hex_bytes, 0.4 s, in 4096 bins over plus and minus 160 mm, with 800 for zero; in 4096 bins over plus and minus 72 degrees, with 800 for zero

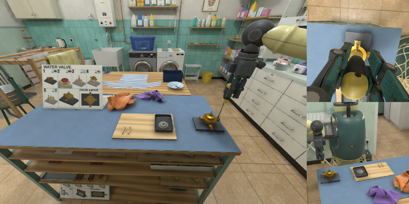R 365 249 470, 0 100 2, -26 2 -97, 31. Camera 475, 0 55 84, 100 0 0

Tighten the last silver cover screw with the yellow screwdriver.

7DD860802809810CF6FFF
